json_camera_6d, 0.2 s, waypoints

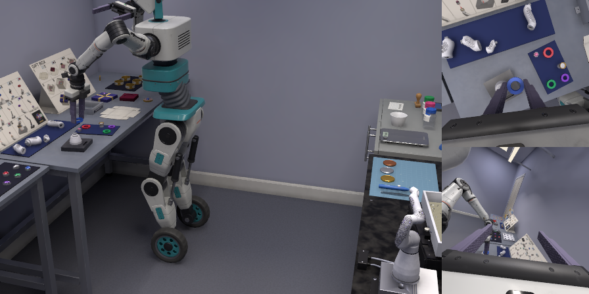R -581 -660 2828, -55 39 -74, -82 -40 40, 128. L -676 -135 2667, -13 84 52, 46 -42 79, 45. Base. Camera 1041, 0 -92 -39
{"right": {"position": [-0.581, -0.660, 2.828], "rotation": [0.144, -0.829, -0.541, -0.824, -0.403, 0.398], "gripper": 0.128}, "left": {"position": [-0.676, -0.135, 2.667], "rotation": [-0.881, -0.337, 0.332, 0.456, -0.418, 0.786], "gripper": 0.045}, "base": [0.000, 0.000, 0.000]}

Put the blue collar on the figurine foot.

{"right": {"position": [-0.581, -0.660, 2.828], "rotation": [0.144, -0.828, -0.541, -0.824, -0.404, 0.399], "gripper": 0.128}, "left": {"position": [-0.680, -0.116, 2.638], "rotation": [-0.928, -0.293, 0.231, 0.337, -0.396, 0.854], "gripper": 0.035}, "base": [0.000, 0.000, 0.000]}
